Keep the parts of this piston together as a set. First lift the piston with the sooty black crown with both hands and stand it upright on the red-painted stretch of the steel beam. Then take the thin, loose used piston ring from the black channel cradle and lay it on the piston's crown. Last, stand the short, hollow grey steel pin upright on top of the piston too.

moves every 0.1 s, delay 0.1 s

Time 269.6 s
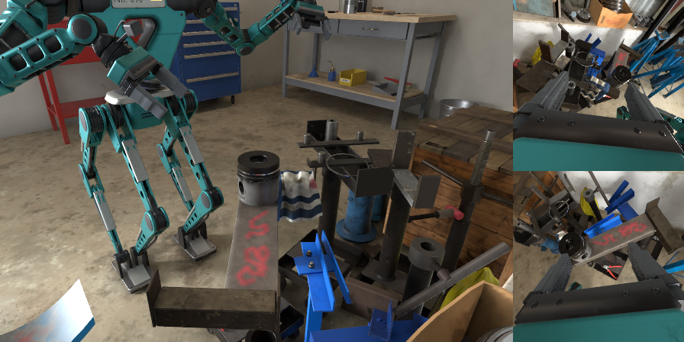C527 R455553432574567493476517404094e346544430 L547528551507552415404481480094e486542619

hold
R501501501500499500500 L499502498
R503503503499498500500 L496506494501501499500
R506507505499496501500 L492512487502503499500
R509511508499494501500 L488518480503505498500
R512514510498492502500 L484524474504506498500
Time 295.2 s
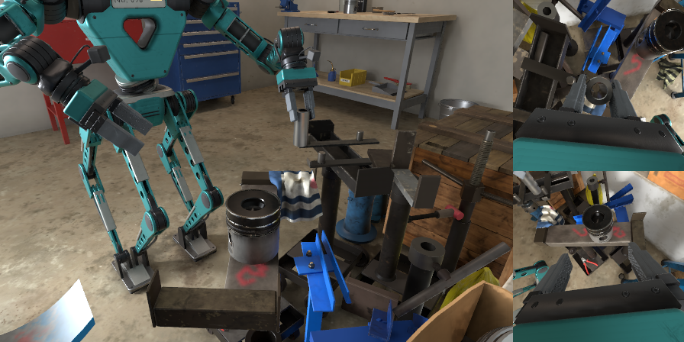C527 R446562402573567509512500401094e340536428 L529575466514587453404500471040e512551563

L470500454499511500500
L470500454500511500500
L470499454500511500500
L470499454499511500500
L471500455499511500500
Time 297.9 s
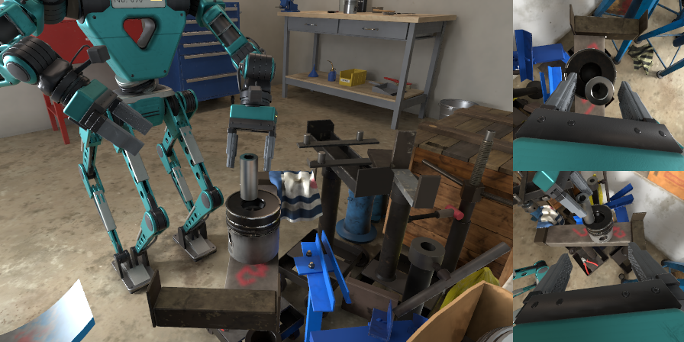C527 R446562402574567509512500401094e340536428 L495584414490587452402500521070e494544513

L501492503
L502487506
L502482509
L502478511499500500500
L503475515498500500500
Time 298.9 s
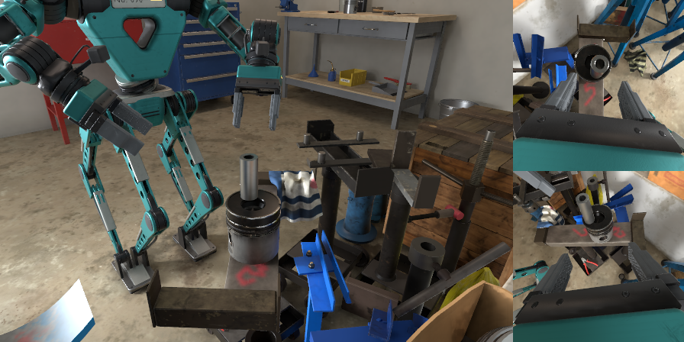C527 R446562402574567509512500401094e340536428 L498565429488582444402500521070e504547527

L505485523493501502500
L503490516495501501500
L502493511497500501500
hold
L501499501499500500500
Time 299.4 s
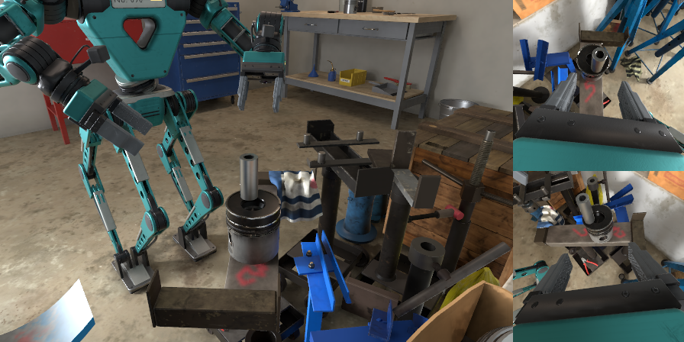C527 R446562402574567509512500401094e340536428 L500558439486575436402500521070e508551540

hold
hold
hold
hold
hold
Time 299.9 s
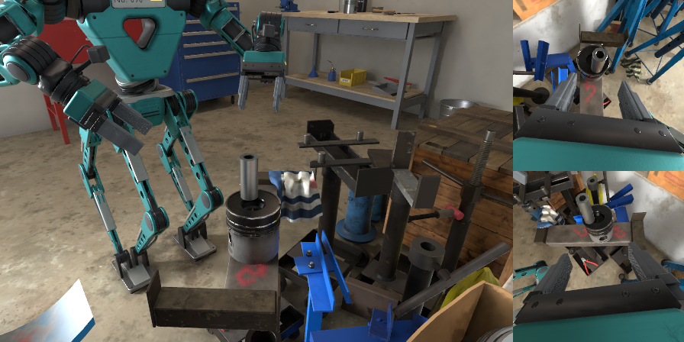C527 R446562402574567509512500401094e340536428 L500558439486575435402500521070e508551540

hold
hold
hold
hold
hold
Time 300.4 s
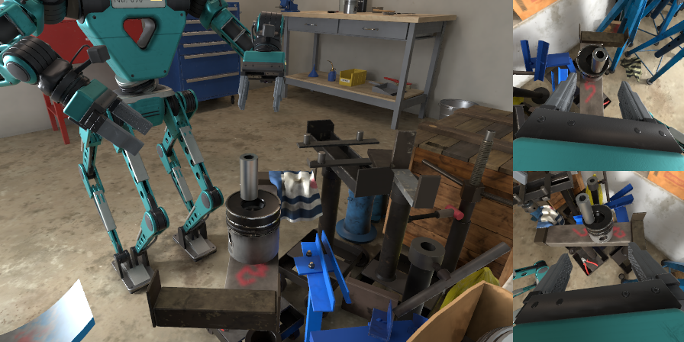C527 R446562402574567509512500401094e340536428 L500558439486575435402500521070e508551540

done
